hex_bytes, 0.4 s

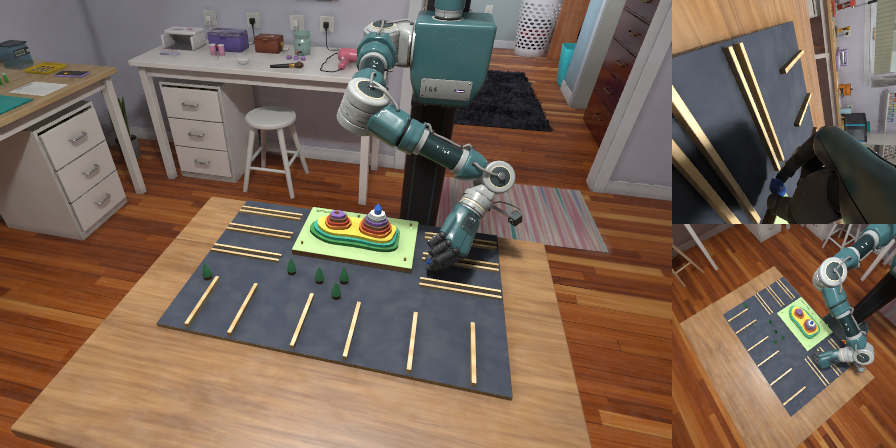R 211 630 698, -61 79 11, -18 0 -98, 4, tips 15 32 125, 16 60 126, 7 44 68, -10 41 61, -21 40 55. Camera 667, 0 60 80, 100 0 0

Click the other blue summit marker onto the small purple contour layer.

6CC7E87117F987B801FFF800800800800800800800800800800800800800800800
